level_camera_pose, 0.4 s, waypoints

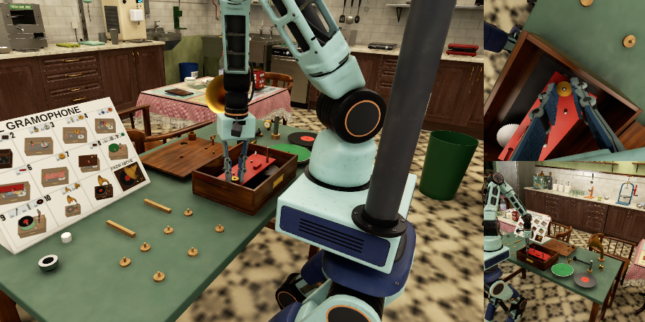R -8 441 847, 0 100 -1, -95 -1 -30, 23. Base. Camera 530, 1 42 91, 100 -3 0
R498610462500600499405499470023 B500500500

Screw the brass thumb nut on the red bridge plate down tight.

R498610462500600499404500472038
